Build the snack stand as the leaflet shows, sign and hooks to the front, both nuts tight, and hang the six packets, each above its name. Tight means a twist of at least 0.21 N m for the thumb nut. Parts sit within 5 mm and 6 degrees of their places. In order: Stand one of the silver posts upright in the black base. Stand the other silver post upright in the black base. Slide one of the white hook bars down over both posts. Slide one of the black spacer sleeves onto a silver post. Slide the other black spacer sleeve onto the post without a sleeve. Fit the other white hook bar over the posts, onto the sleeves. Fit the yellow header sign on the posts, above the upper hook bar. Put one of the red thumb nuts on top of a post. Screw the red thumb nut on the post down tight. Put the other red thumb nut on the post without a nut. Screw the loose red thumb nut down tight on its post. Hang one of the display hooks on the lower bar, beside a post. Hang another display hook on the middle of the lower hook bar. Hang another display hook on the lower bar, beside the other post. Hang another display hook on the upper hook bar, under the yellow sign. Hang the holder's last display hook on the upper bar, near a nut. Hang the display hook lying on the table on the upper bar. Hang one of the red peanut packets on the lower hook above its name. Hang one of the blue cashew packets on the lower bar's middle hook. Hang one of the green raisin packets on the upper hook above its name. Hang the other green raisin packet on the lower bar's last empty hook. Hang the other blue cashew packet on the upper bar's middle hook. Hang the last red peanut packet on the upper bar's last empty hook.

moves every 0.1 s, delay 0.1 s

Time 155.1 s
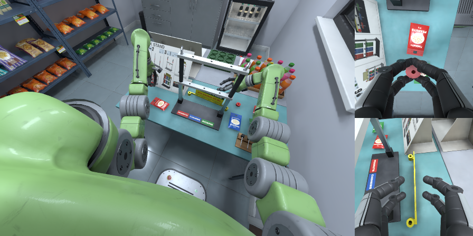C559 R572637381439570537552500585036t519475647i518526647m482526647r482475646e578596287 L461631389500600500458500409000t519501646i518494646m482493645r482507647e460594316

R500509498e501511501 L500508499e500511503
Re501505501 L500504498e500506503
L500500498
hold
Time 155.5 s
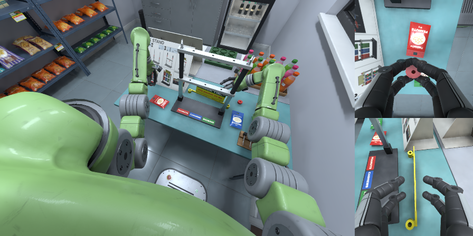C559 R572636381439570537552501585036t519475647i518526647m482526647r482475646e578596287 L461630389500600500458500409000t519501646i518494646m482493645r482507647e460593316

hold
hold
R501504499t500504500i500496500m500496500r500503500
R501508500t500505500i500494500m500495500r500504500
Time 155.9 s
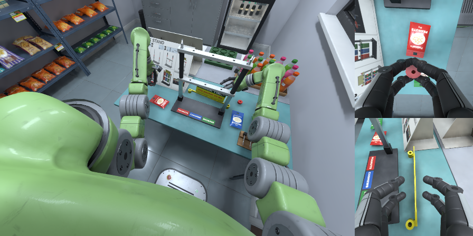C559 R572636381439570537552500585036t519475647i518526647m482526647r482475646e578596287 L461630389500600500458500409000t519501646i518494646m482493645r482507647e460593316

R500512501501500500500t500505500m500495500r500504500
R500513501t500505500i500494500m500495500r500504500
R499515500i500495500m500495500r500504500
R499515499t500501500i500499500m500499500r500501500
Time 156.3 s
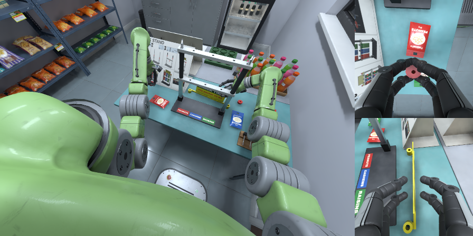C559 R572641382439570537552500585022t519481647i518520647m482520647r482479646e578597288 L461630389500600500458500409000t519501646i518494646m482493645r482507647e460593316

R499516498t500506498i500491497m500492498r500508498
R499515498t500501500i500499500m500499500r500502500
R499513498t500503499i500495499m500495499r500504499
R499512497t500498501i500503501m500502501r500499501
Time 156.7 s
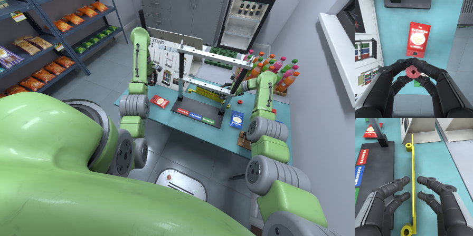C559 R572648382439570537552500586014t519485646i518515646m482515646r482484646e578598288 L461630389500600500458500409000t519501646i518494646m482493645r482507647e460593316

R500510497
R500507498
R500503498
hold
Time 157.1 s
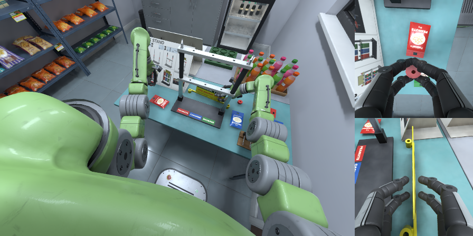C559 R572652382439570537552500585017t519484647i518517646m482516647r482483646e578599288 L461630389500600500458500409000t519501646i518494646m482493645r482507647e460593316

hold
hold
Rt500505500i500496500m500495500r500504500
hold
Rt500505500i500495500m500495500r500505500
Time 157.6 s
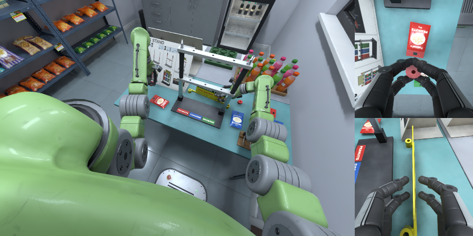C559 R572652382439570537552500585016t519484647i518516646m482516647r482484646e578599288 L461630389500600500458500409000t519501646i518494646m482493645r482507647e460593316

Rt500505500i500495500m500495500r500505500
Rt500505500i500495500m500495500r500505500
Rt500505500i500495500m500495500r500505500
Rt500505500i500495500m500495500r500505500
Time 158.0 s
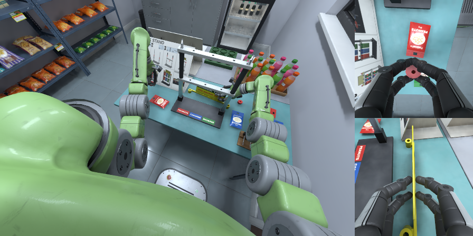C559 R572652382439570537552500585003t519491647i518510647m482510647r482490647e578599288 L461630389500600500458500409000t519501646i518494646m482493645r482507647e460593316

Rt499500500i500499500m500499500r500505500
Rt500513493i500481490m500480490r500518491
Rt500526483i500464475m500464474r500534476
Rt500534475i500455462m500454460r500543462
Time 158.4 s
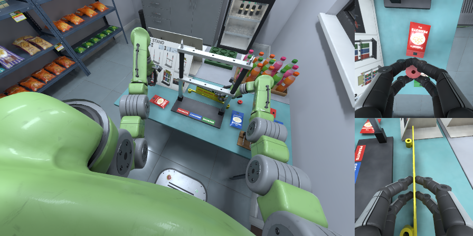C559 R572652382439570537552500585000t518493647i518508647m482508647r482493647e578599288 L461630389500600500458500409000t519501646i518494646m482493645r482507647e460593316

Rt500532476i500456463m500455461
Ri500456464m500456463r500542465
Rt500531478
hold
